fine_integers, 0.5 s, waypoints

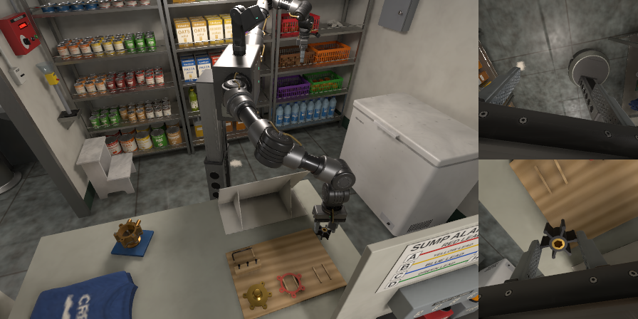R 476 -594 173, 0 0 -100, -99 -15 0, 55. L 371 518 481, 0 0 -100, 0 -100 0, 110. Base. Camera 278 -1236 1023, -16 76 -63, 98 17 -4
47612,-59400,17328,-23808,20464,-6,5497,37051,51770,48120,31414,-1,-8,11000,0,0,0

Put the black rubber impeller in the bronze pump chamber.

47534,-59505,17387,-23802,20463,-7,4524,37140,51719,48158,31414,-5,-9,11000,-163,10,-1220
